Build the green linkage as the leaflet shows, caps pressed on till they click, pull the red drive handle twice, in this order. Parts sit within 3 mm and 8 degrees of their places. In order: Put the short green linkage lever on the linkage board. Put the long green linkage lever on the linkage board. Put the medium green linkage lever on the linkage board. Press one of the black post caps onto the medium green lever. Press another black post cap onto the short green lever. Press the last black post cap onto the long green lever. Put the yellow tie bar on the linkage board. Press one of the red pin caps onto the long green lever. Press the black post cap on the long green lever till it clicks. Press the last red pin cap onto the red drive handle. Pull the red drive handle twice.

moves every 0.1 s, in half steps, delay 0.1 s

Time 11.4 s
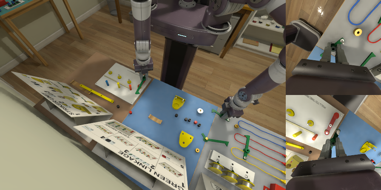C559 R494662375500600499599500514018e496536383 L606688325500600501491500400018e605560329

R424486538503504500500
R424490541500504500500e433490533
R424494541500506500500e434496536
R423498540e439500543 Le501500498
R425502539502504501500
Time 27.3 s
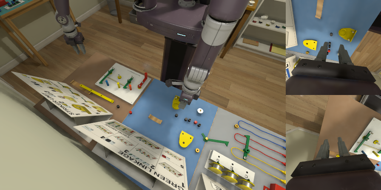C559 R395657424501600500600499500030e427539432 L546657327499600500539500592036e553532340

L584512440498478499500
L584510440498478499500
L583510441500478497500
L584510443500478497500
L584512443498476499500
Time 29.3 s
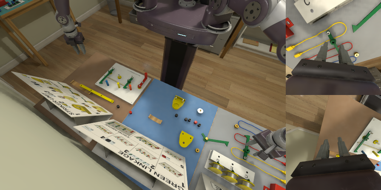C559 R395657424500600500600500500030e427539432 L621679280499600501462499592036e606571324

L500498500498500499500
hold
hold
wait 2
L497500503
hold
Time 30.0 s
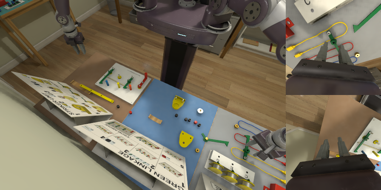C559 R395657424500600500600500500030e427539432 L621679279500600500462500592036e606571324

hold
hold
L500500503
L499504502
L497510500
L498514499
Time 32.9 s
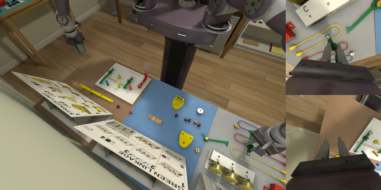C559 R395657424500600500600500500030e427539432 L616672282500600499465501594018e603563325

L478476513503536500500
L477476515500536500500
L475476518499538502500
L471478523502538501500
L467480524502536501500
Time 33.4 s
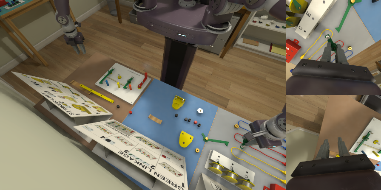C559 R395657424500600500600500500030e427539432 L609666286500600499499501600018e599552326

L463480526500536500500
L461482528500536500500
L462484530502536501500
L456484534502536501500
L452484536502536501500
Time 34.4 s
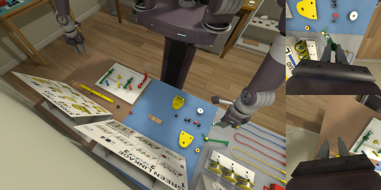C559 R395657424500600500600500500030e427539432 L583658304500600499565500576018e583537331

L433492546502536501500
L432492547502536501500
L429492550502538501500
L428492552500538503500
L427492554500536503500
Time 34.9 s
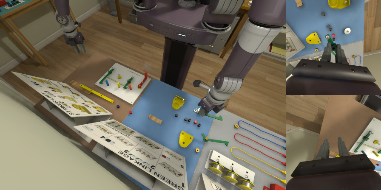C559 R395657424500600500600500500030e427539432 L564655317500600500588500548018e569532336

L424494557500536500500
L422498560502536501500
L419500560502536501500
L419500557502536501500
L417500556502536501500
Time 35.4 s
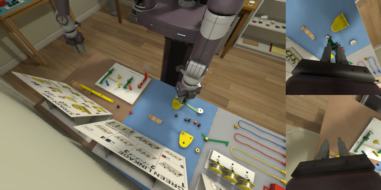C559 R395657424501600500600499500030e427539432 L542655333501600500599499515018e551529345

L419500557502536501500
L420500558500534503500
L422500560500534503500
L422502560502536501500
L420502561502536501500
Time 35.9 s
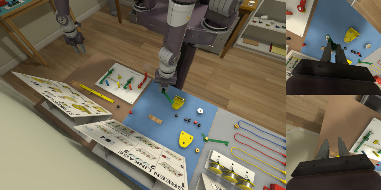C559 R395657424501600500600499500030e428539432 L519655349500600500598500480018e533530358

L419504560502534501500
L420508558502534501500
L419510557500536503500
L419512557500536503500
L421510557502536501500
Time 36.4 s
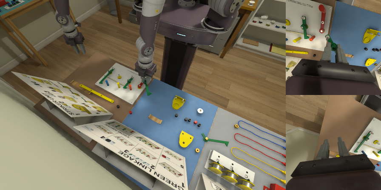C559 R395657424501600500600499500030e428539432 L495658367501600499584499445018e517535376

L424508557502536501500
L427510554502536501500
L429514550502538501500
L432514550500538503500
L433516549500536503500
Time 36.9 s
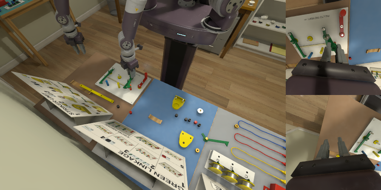C559 R395657424501600500600499500030e428539432 L475662381501600500559499419018e509544387

L439518545502536501500
L444520542502534501500
L448524540500526503500
L450526539500514503500
L459528531
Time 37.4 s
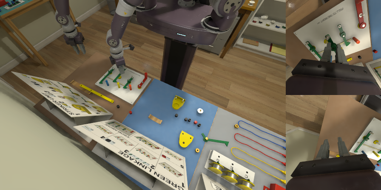C559 R395657424500600500600500500030e428538432 L460667392501600500536499407018e504554394

L472530521
L485526511
L496518505500500503500
L502508501
hold
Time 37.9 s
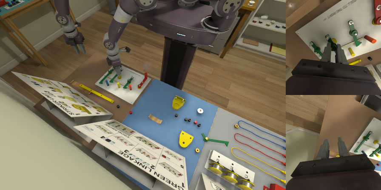C559 R395657424501600500600499500030e428538432 L455674396500600500535500406018e501564397

L500498500500500500500
hold
L503498500
hold
hold
hold
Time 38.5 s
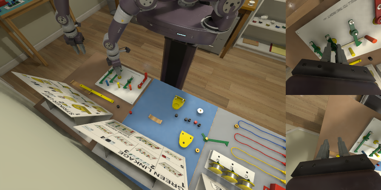C559 R395657424501600500600499500030e428539432 L455674396500600500535500406018e501565397

hold
L504498501
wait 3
L503500500
L503502500500498500500
L503504500
L504506501
L504506501
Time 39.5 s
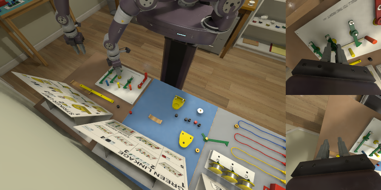C559 R395657424501600500600499500030e428539432 L455675396500600500535500406018e501566397

L503506503
L502506501
L503506500
L504512501
L502512501
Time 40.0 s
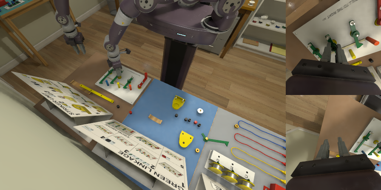C559 R395657424501600500600499500030e428539432 L455677396500600500535500406018e501568397

L502512501
L503512500
L503510500
L503508500
L503506500
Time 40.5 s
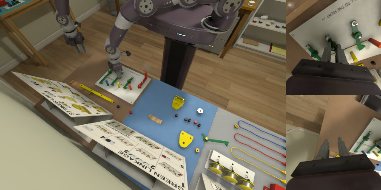C559 R395657424501600500600499500030e428539432 L455682396500600500535500406018e501572397

L504504501
hold
hold
L502498501
hold
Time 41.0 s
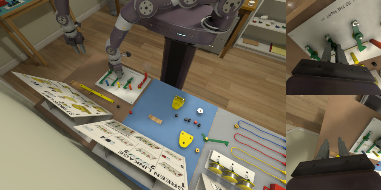C559 R395657424501600500600499500030e428539432 L455683396500600500535500406018e501573397

L503498500500500500515
L503498500500500500511
hold
hold
hold
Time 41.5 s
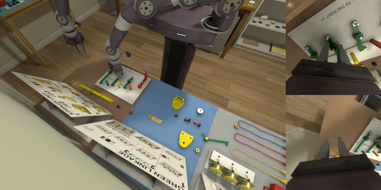C559 R395657424501600500600499500030e428539432 L455683396500600500535500406029e501573397

hold
L504490501
L504482501
L511468496
L517456488
L533450476
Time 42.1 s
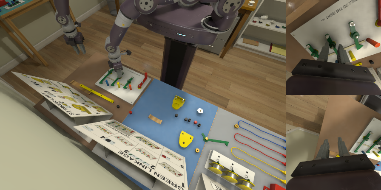C559 R395657424501600500600499500030e428539432 L456678395500600500535500406029e501568397

L548448464500498500500
L556452455500488500500
L564458449500476500500
Re500502503 L571466442500470497500e519444459
L578474440500466497500
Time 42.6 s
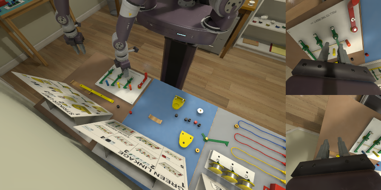C559 R395657424501600500600499500030e428539432 L470665384499600500547501411029e506550390

L581482440498464499500
L582486439498466499500
L582488439501466498500
L581490437501466498500
L579496436498468499500
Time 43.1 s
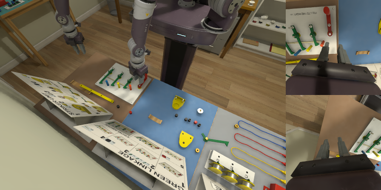C559 R395657424501600500600499500030e428539432 L491661367499600501572501431029e514539376

L581500437498468499500
L581504437498468499500
L581508437498468499500
L581512437498466499500
L582516439500466497500
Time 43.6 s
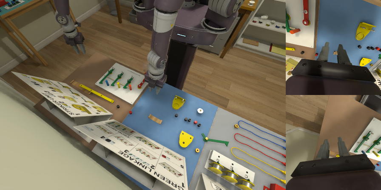C559 R395657424501600500600499500030e428539432 L513662349499600500590501456029e525537360

L581520440500464500500
L576524441500464500500
L570528447500464500500
L565530453500464500500
L553530461497466500500
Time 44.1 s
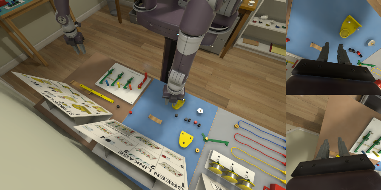C559 R395657424501600500600499500030e428539432 L534670332500600501600500492029e541544342

L543532471497470500500
L531538479
L523542485500494500500
L513532490
L508520496
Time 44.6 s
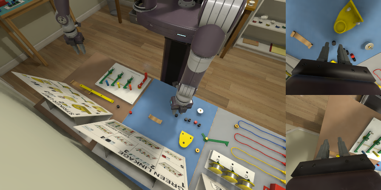C559 R395657424501600500600499500030e428539432 L541680326500600501600500507029e546553335

L504508501
hold
hold
L502502501
L503504500
L503508500
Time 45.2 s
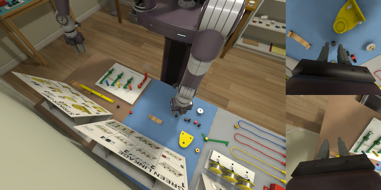C559 R395657424501600500600499500030e428539432 L541681326500600500600500506029e546555334

L504514501
Re501502498 L503518503499500502500e503520505
Re501502498 L502520501e504524508
L502518501
L500514500
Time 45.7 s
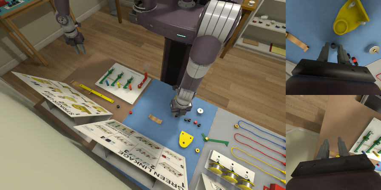C559 R395657424501600500600499500030e428539432 L542686326500600500600500506029e546559335

L501510498
L501504498
L503500500
hold
L502500501
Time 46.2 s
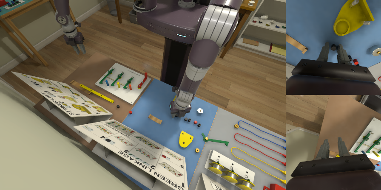C559 R395657424501600500600499500030e428539432 L541688326500600500600500506029e547562335

hold
hold
L503498500500500500470
hold
hold
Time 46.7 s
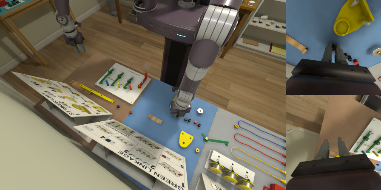C559 R395657424501600500600499500030e428539432 L541688326500600500600500506015e547562335

hold
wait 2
L502492501
L500484503
L498470506
L492458509
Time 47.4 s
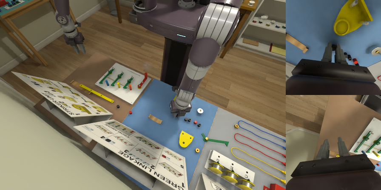C559 R395657424501600500600499500030e428539432 L541687326500600500600500506015e546560336

L482448519
L469444528
L452448538
L440452547
L434458551
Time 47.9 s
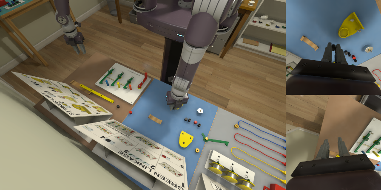C559 R395657424501600500600499500030e428539432 L534673333499600499600501507015e540547342

L430466553
L430474556
L429478558
L428484562
L429488563
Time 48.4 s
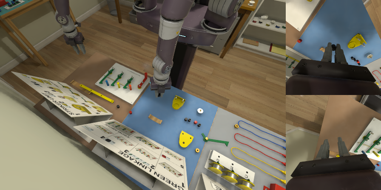C559 R395657424501600500600499500030e428539432 L514664347500600499600500507015e527539358

L431492565
L429494566
L428496565
L429500563
L427502559
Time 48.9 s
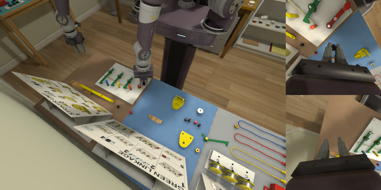C559 R395657424501600500600499500030e428539432 L494662365500600499600500507015e516539374

L426504558
L426508561
L428512562
L429518560
L429522558
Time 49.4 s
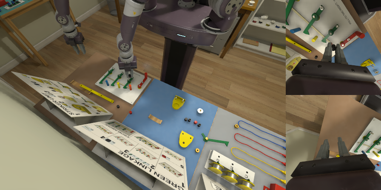C559 R395657424501600500600499500030e428539432 L471665383501600499600499507015e506549390

L434526554
L442528548
L456530534
L472532521
L487526513
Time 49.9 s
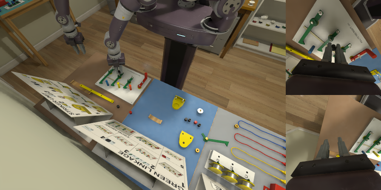C559 R395657424501600500600499500030e428539432 L456672394501600499600499507015e502562396

L496518505
hold
hold
L502498501
hold
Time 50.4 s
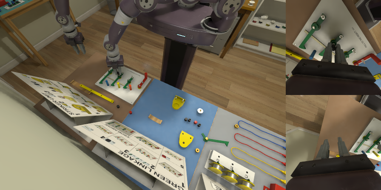C559 R395657424501600500600499500030e428539432 L454676396500600500600500507015e501567397

hold
hold
L506500499
hold
L503500500
L503502500
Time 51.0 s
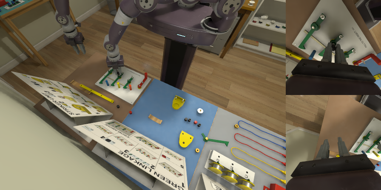C559 R395657424501600500600499500030e428539432 L454677396500600500600500506015e501567397

L504504501
L504504501
L504502501
L502502501
L503504500
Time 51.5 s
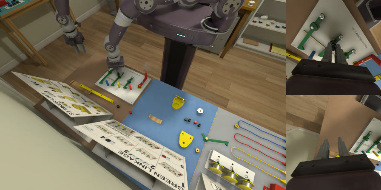C559 R395657424501600500600499500030e428539432 L455678396500600500600500507015e501568397

L504506501
L504504501
L503504500
hold
hold
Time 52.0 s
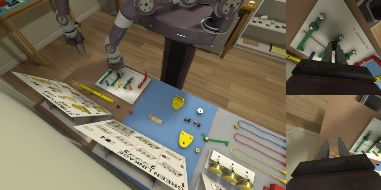C559 R395657424501600500600499500030e428539432 L455679396500600500600500506015e501570397

hold
L504502501
L503504500
L504506501
L504508501
L503510500
L503512500
hold
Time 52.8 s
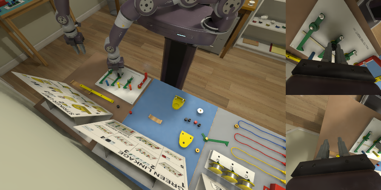C559 R395657424501600500600499500030e428539432 L454680396500600500600500506015e501570397

hold
hold
L503508500
L503504500
L504502501
L504498501
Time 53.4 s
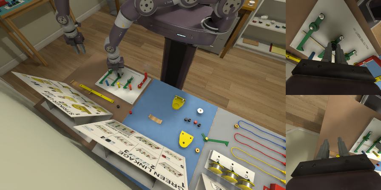C559 R395657424501600500600499500030e428539432 L454680396500600500600500506015e501570397

L504496501
L504494501
hold
hold
L504494501500500500514
L504494501500500500513
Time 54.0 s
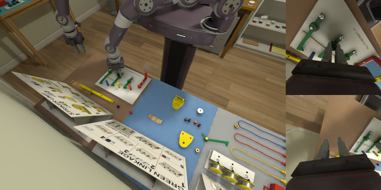C559 R394657424501600500600499500030e428539432 L454680396500600500600500506015e501570397

hold
hold
hold
hold
L504492498
L507482498
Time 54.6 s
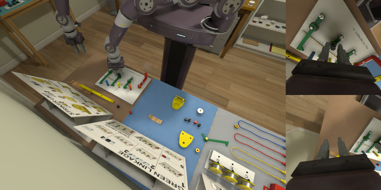C559 R395657424501600500600499500030e428539432 L455679396500600500600500506028e501569397

L512470495
L519460490500502500500
L527460483500508500500
L533462476500516500500
L540468471501524498500
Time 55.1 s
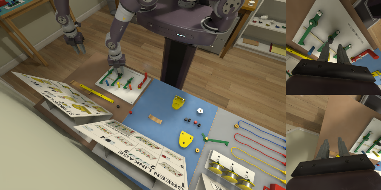C559 R395657424501600500600499500030e428539432 L458671393499600500600501504028e503559395

L544472469500532497500
L551476464498534499500
L555478460500534500500
L560480456500534500500
L563482456498534499500
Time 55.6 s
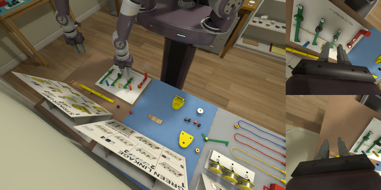C559 R395657424501600500600499500030e428539432 L472664382499600500596501472028e509545387

L565486453498534499500
Re499502502 L569490448500534497500e517474457
L570492447500534497500
L572494445498534499500
L573496446498534499500
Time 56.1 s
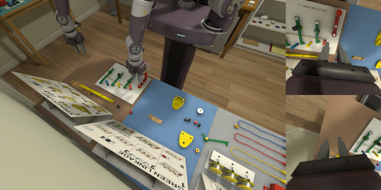C559 R395657424501600500600499500030e428539432 L488661370500600500583501445028e514539378

L575498445500534500500
L575500445500534500500
L575500445498534499500
L576502446498534499500
L576506446498534499500
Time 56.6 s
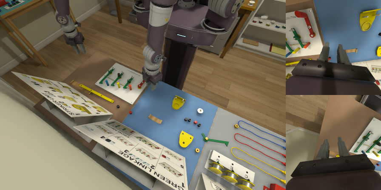C559 R395657424501600500600499500030e428539432 L508660355499600500561501421028e524535364

L576508446498534499500
L575510448498536499500
L571512450500534500500
L567514451500534500500
L564514452500534500500
